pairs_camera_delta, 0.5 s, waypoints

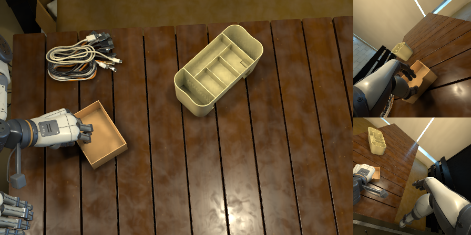R -328 165 953, -2 33 95, 100 5 1, 96, tips 15 -12 123, 21 106 124, 4 106 125, -13 107 122, -28 104 102. L -233 53 1241, 20 19 96, -93 34 13, 21, tips 15 -29 124, 23 -65 125, 6 -65 125, -10 -41 66, -21 -39 60. Camera 1266, 2 -32 -95

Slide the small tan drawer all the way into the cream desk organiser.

R: position x=+0 y=+0 z=+0 | L: position x=+10 y=-18 z=-6 rotation rx=+5.1 ry=+10.3 rz=+30.2 grip=+1 thumb thumb_x=+0 thumb_y=+0 thumb_z=+0 index index_x=+0 index_y=+0 index_z=+0 middle middle_x=+0 middle_y=+0 middle_z=+0 ring ring_x=+0 ring_y=+0 ring_z=+0 little little_x=+0 little_y=+0 little_z=+0
